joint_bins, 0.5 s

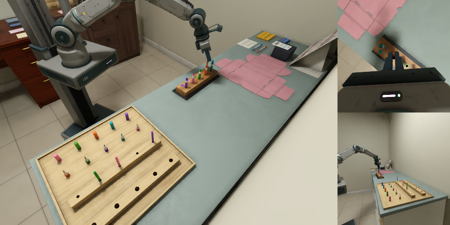R joints -35 55 -21 60 24 44 -13, 743 322 151, 37 17 -91, 42 -91 0, 6. Torso joints 517. Camera 942 -566 657, -30 61 -73, 89 46 2

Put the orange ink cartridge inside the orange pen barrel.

129 135 132 133 129 116 125 0 128
